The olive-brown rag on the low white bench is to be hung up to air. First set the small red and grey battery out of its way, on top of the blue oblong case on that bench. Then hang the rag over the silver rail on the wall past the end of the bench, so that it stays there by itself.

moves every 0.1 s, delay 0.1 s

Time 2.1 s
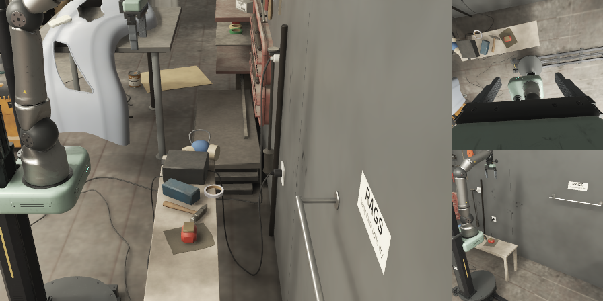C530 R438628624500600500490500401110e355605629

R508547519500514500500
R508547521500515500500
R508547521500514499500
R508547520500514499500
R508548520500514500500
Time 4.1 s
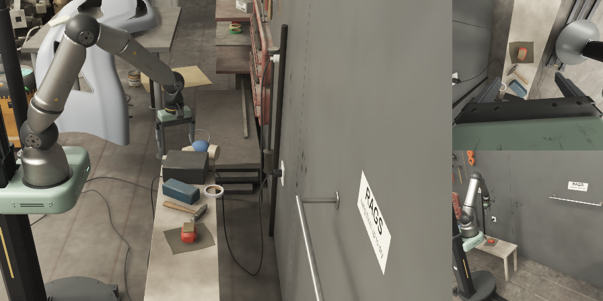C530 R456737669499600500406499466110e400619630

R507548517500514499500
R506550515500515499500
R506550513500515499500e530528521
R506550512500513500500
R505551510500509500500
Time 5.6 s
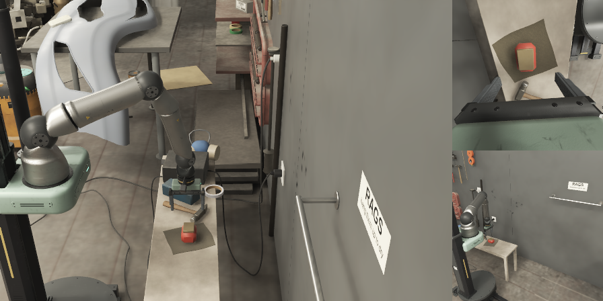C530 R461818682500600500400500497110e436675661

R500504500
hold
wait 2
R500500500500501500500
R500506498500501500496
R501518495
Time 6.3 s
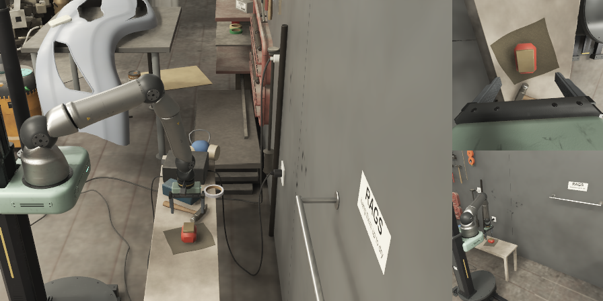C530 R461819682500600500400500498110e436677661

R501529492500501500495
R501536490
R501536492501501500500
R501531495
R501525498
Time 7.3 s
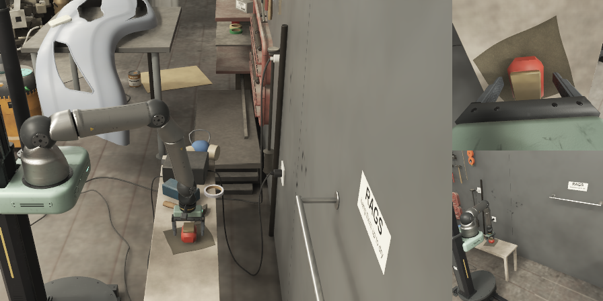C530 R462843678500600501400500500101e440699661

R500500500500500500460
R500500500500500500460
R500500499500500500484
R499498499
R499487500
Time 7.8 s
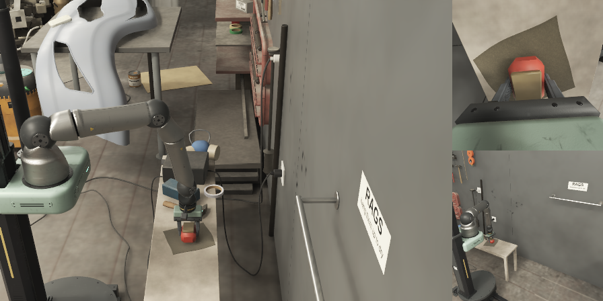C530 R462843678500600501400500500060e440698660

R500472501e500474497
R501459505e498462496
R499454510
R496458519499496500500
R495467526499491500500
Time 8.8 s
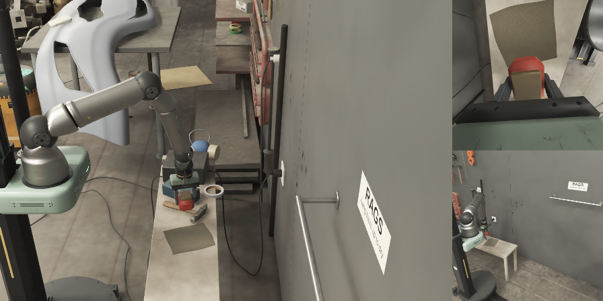C530 R457817701500600500405499470060e432678670

R491501547501482500500
R491501547501482500500
R491501547500483499500
R491501548500483499500
R491501547501482500500
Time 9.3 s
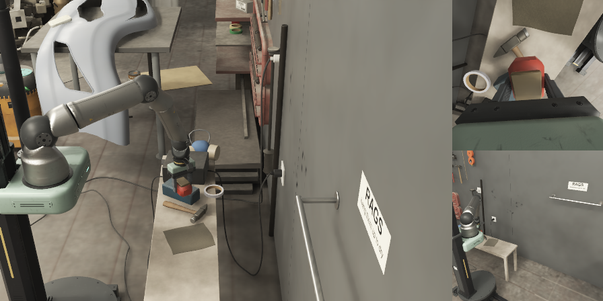C530 R452817727500600500421500439060e427686682

R491501545501482500500
R492503542500483500500e490525516
R493508535500486500500e491528514
R495513526501490500500
R497515516501495500500
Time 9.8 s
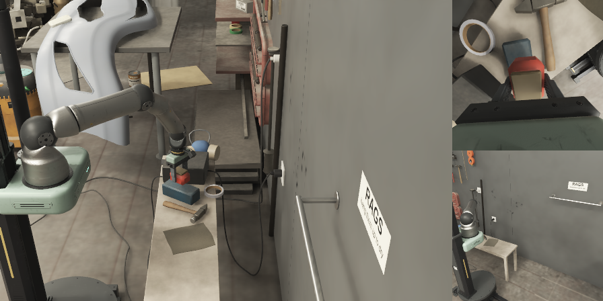C530 R448821750499600500443499418060e421701691

R499515508
R500508503
hold
hold
hold
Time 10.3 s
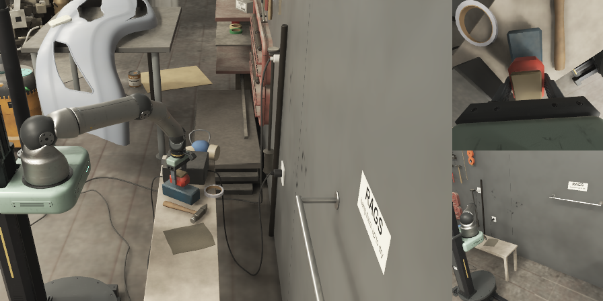C530 R447826753499600500445500416060e420706692

hold
R500501500
R500504500
R500505500
R500505499
R500504500
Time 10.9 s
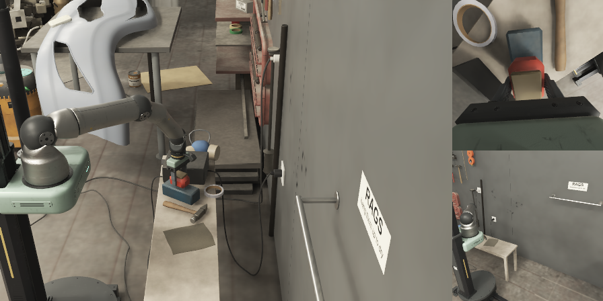C530 R447828753499600500445500416060e419709692

R500504500
R499505500
R500499500
hold
hold
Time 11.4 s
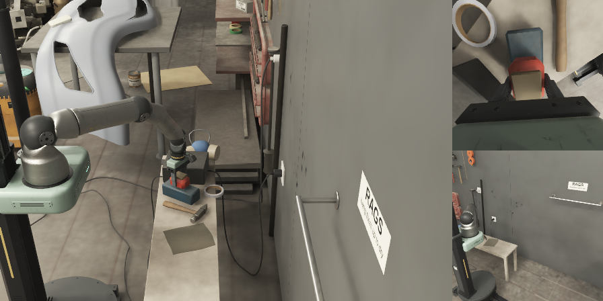C530 R447829753499600500445500416060e419709692

hold
hold
hold
R500500499500500500531
hold
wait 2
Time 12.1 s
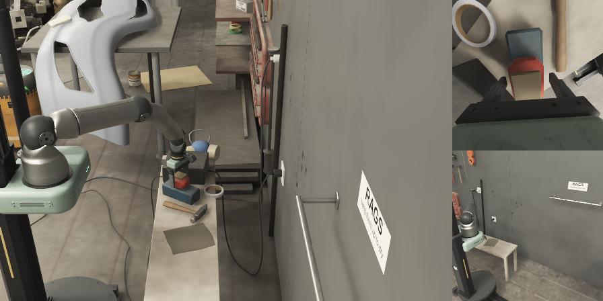C530 R447829753499600500445500416091e419709692

R499499500
R499490500
R500477500
R501464498
R500457494
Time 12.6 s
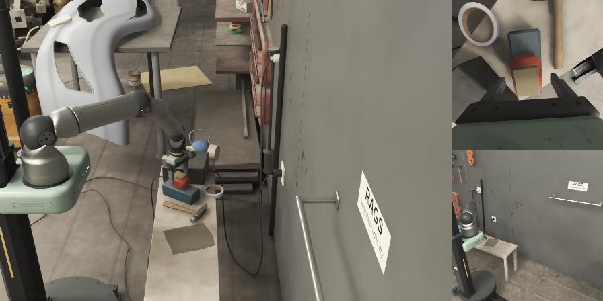C530 R447819753500600501445500416091e420699691

R500465479499499500500
R501481462500498500500
R501493452e514468474
R501497449500499500500e513474474
R501500449500498499500e510477476
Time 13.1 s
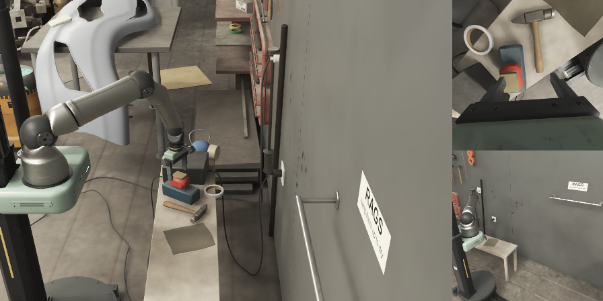C530 R448809732500600501447501415091e426678680

R500500449
R500500449500499500500
R501500449500498500500
R501501449500498500500
R501502449
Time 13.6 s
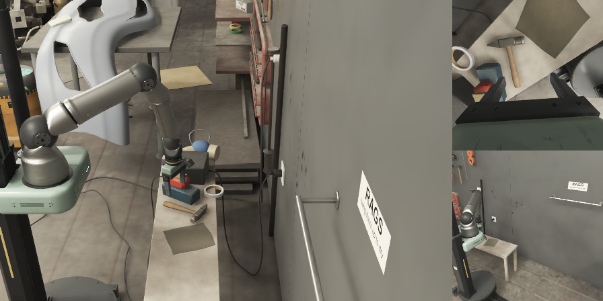C530 R448809703502600502450503413091e430668669

R500505450500499500500
R501508450500498500480
R501513451500498500500
R501517453500499500467
R500520455500499500500
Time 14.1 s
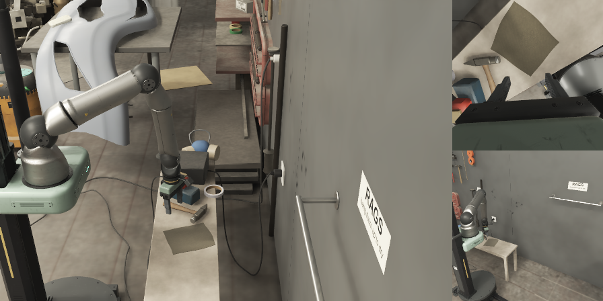C530 R449815676502600503453503412053e434668659

R500521458500499500491
R500519467
R501514477500500499500
R501508486
hold
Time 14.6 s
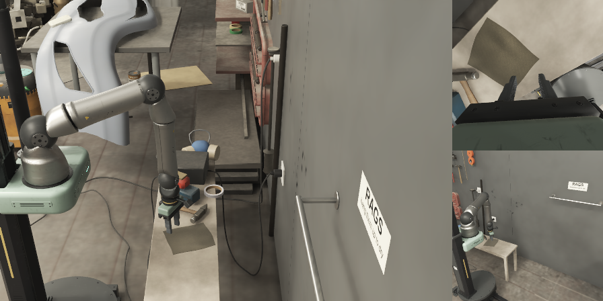C530 R449823660502600503454504411044e438675656

R500500499500500500500
hold
R500501500
R501508498
R502518495
R502526493
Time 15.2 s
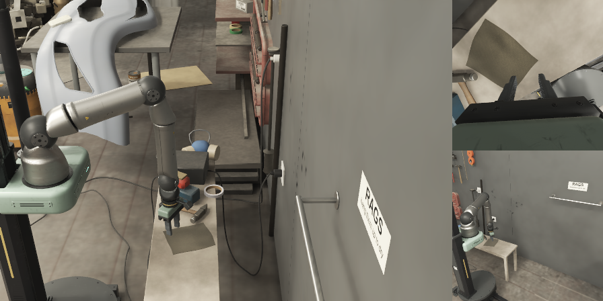C530 R449826659502600503454504411044e439679655

R502532493
R502532494501500501500e505532500
R501528496e503527501
R501521498e502521500
R501515500e500515503
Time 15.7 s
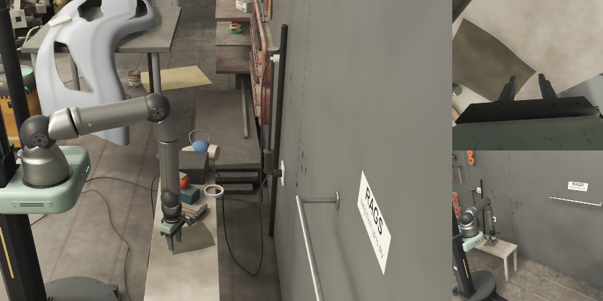C530 R450842656501600504454504411044e441694655

R500510500e499509504
R500507500e500507501
R500505500e500505501
R500504500e501504502
R500504500e500503500
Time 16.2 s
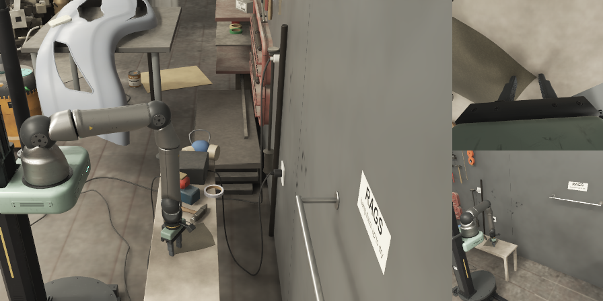C530 R450847656501600504454504412044e441698656

R500503500e500502500
R500503500e500503500
Re501502501
R500503500500500500460e500502500
R500503500500500499460e500502500
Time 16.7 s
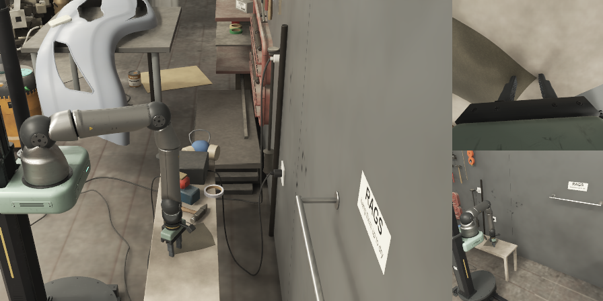C530 R450847656501600503454503412044e441699655

R500503501501500499490e501502501
R498503499500500501495e500503500
Re500503500
R500503501500500500500
hold
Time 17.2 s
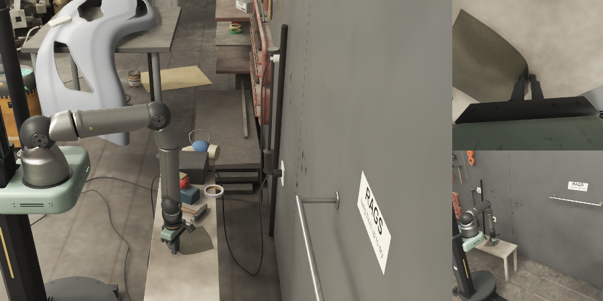C530 R450847656502600504454504412002e441699656

hold
R499503499
R500493502
R502480505
R505465510
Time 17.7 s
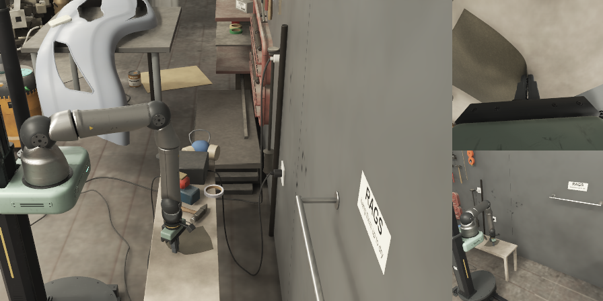C530 R451845657502600504453504412002e441694656

R506455512
R507451513
R508450511
R508449509
R509449506
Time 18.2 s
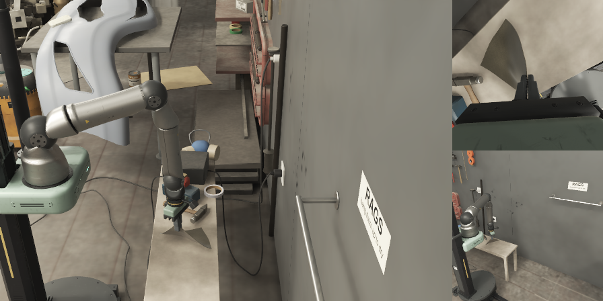C530 R454819663502600504454504412002e439669645

R511450502501502499500
R512450498502504498500
R513450494503508495500
R515451491505513492500
R516452487505514491500
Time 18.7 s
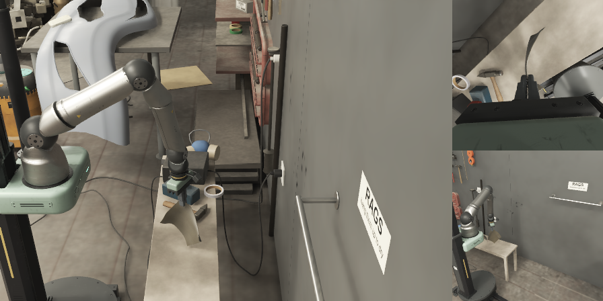C530 R461790662509599507446511417002e429646634

R516453483505514492500
R517454481506514492500
R517455479505513492500
R517454478505513491500
R517454478505514491500
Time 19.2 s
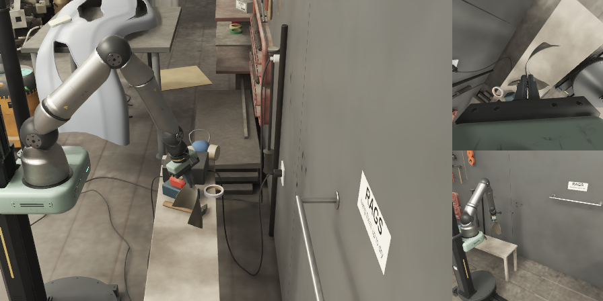C530 R470764652528595512429528436002e412627624

R517455478505514492500
R518455478505513492500
R517454477505513491500
R517454477505514491500e470484486
R517454477505514491500e472486487
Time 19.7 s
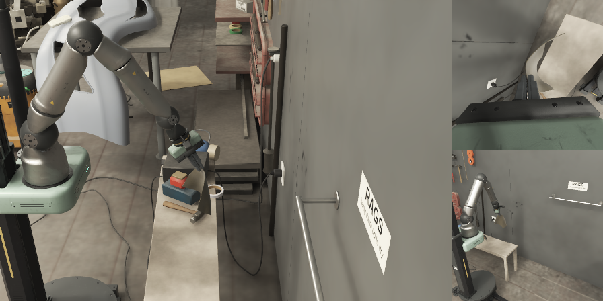C530 R480738639546588511421546460002e395616616

R517454476506513491500e473487493
R517454477506513491500e474489497
R517454477505513492500
R516456477504513492500
R515458479504512492500
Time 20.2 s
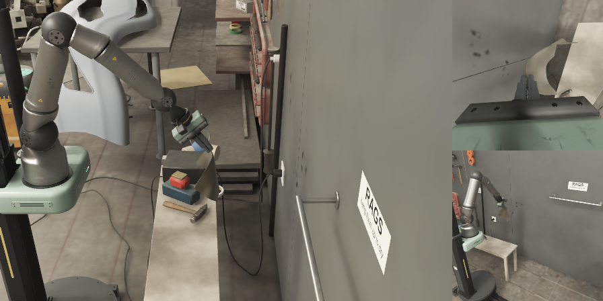C530 R489712626562578506423562486002e381610614

R512465483504510493500
R509475486503508495500
R505486493502504497500
R502495498
hold
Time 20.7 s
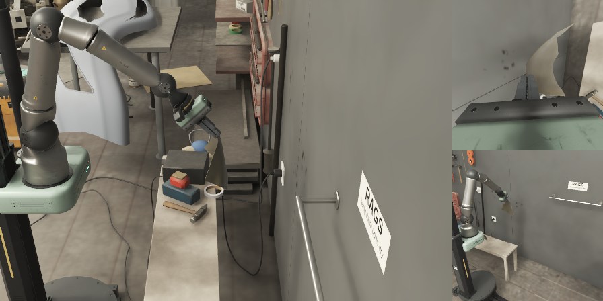C530 R494698619569572500428569500002e376609615

hold
hold
hold
R500500500500501500500
hold
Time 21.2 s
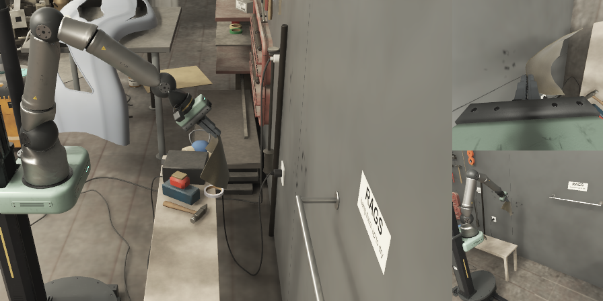C530 R494698619569572500428569500002e376609616

B500499500
B501495500
B501488500
B499481500
B499475500
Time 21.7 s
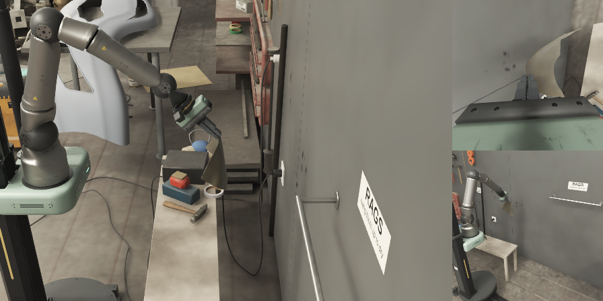C530 R495698616569572500428569500002e376609611

B501468500
B501462500
B500457500
B500452500
B500447500
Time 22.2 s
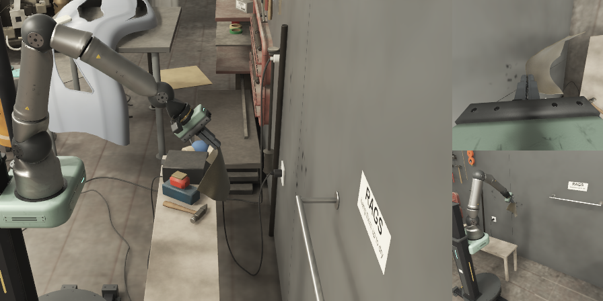C530 R495698595570572500428570500002e376609589

B500443500
B500439501
B500436501
B500434500
B501432500
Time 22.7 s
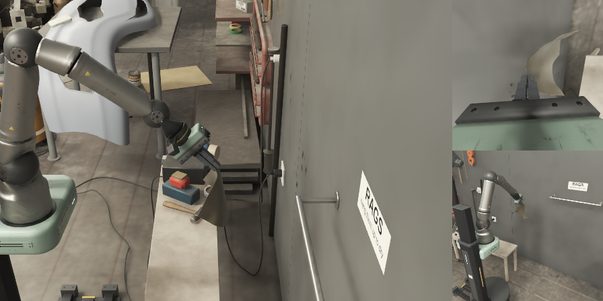C530 R494698562569572500428569500002e376609554

B501430500
B499429500
B500430500
B501431500
B500432500
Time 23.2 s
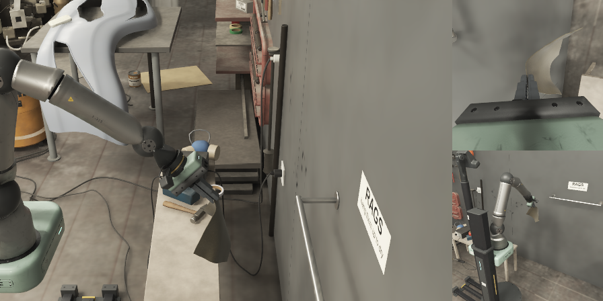C530 R495698522570572500428569500002e377609515

B500434500
B500437500
B500441501
B500445501
B500449500
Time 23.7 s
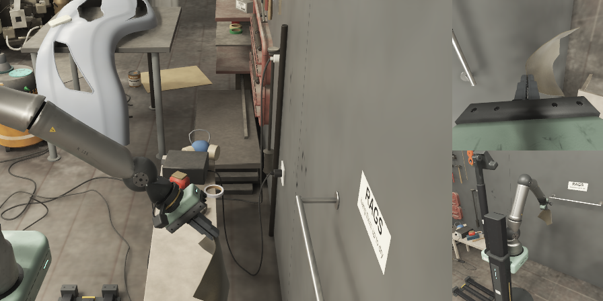C530 R495698487569572500428569500002e377609480

B500454500
B500459500
B500465500
B500471500
B500477500
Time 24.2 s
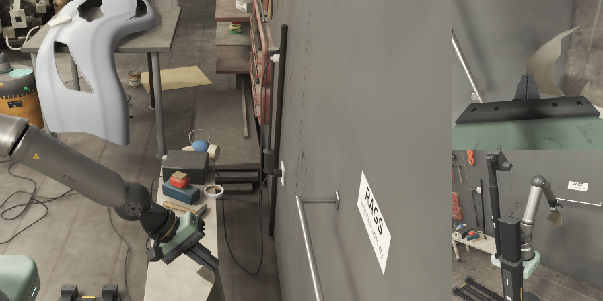C530 R495698463569572500428569500002e377609459

B500484500
B500491500
hold
hold
hold
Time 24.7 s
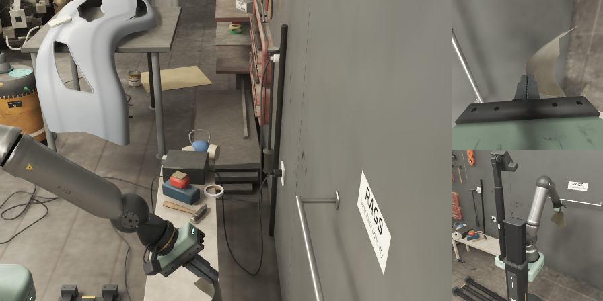C530 R495698458569572500428569500002e377609454

hold
hold
hold
hold
hold
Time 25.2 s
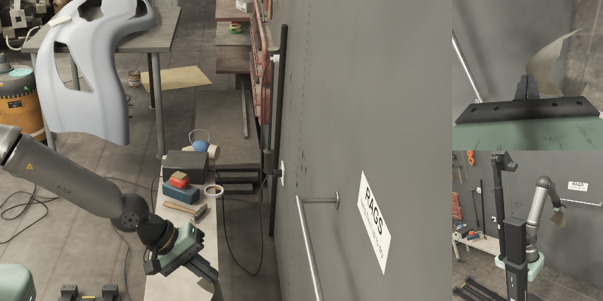C530 R495698458569572500428569500002e377609454

hold
hold
hold
hold
hold
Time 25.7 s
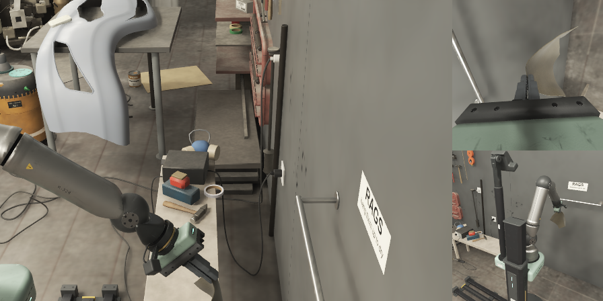C530 R495698458569572500428569500002e377609454

R505487500500500499500
R511472500500500497500
R516461500500500496500
R519454500500500496500
R520450500500500495500
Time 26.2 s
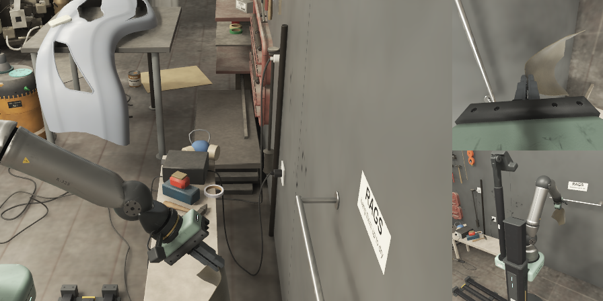C530 R500684458572569500431572500002e374608454

R520449500500500494500
R521449500500500495500
R521449500500500495500
R521449500500500495500e508503494
R522451499500500494500
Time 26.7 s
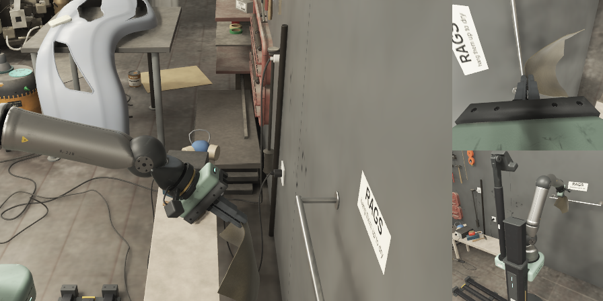C530 R512655458578562500438578500002e376609453

R527454498500501494500
R533457501500500494500
R541466501500500494500
R547476499500500494500
R552488500500500495500
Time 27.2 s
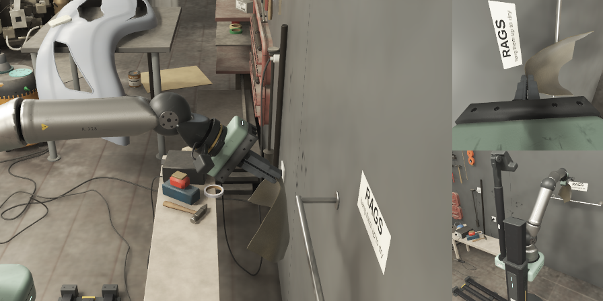C530 R530633458584554500446584500002e395617449

R552498500500500496500
R542515500500500499500
R527529500499500503500
R511536500499500506500
R499541500500500508500e503504494
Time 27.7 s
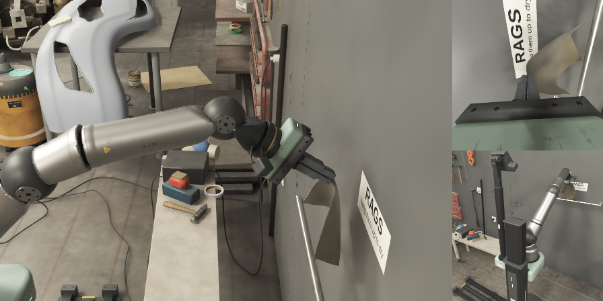C530 R551639457584554500446584500002e415631451

R488539500500500506500e490493491
R481534500500500504500e481485492
R475528501
R472525500
R470524499
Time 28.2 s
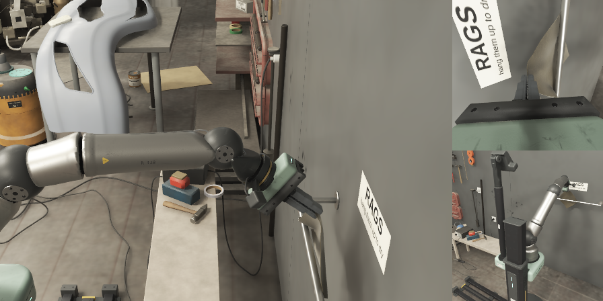C530 R542658458579561500439579500002e404623447

R471524500
R476526501501500501500
R481528500
R488531500
R494532500
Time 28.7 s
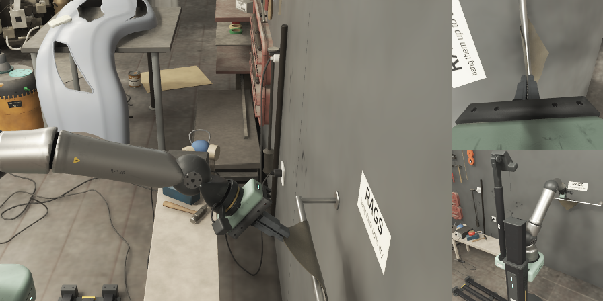C530 R529673457579561500439579500002e395617449

R500532500
R503530500
R506526501
R509523500
R510519500
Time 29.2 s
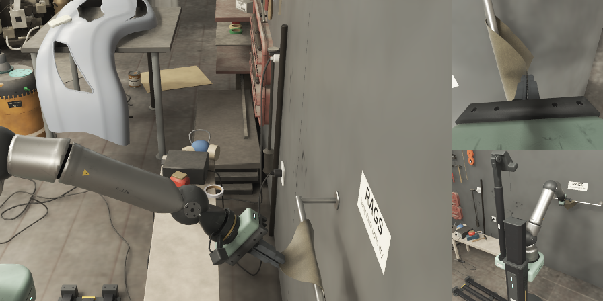C530 R530690458579562500438579500002e401620452

R508515500
R504508500
hold
hold
hold
